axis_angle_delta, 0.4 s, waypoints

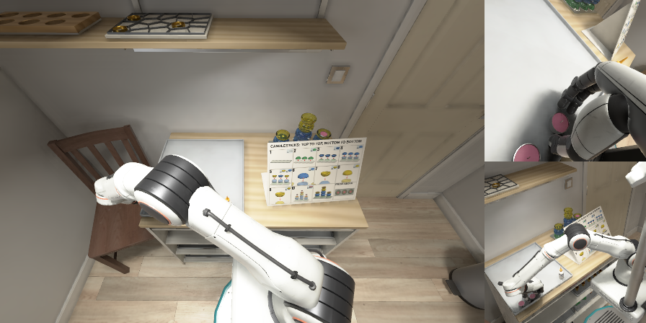R 416 458 30, 0 -1 -100, 37 -93 1, 51, tips 21 31 177, 33 103 178, 9 103 178, -14 57 94, -30 55 85. Base. Head 0 50. Camera 18 159 828, 64 0 -77, 0 -100 0

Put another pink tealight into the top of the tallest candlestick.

position: 0.0 0.0 -0.1; rotation: 0.86 -0.49 0.10 0.1; gripper: 4.0; thumb: 0.0 0.6 0.0; index: 0.0 -0.6 0.0; middle: 0.0 -0.5 0.0; ring: 0.0 0.0 0.0; little: 0.0 0.1 -0.1
base: 0.0 0.0 0.0
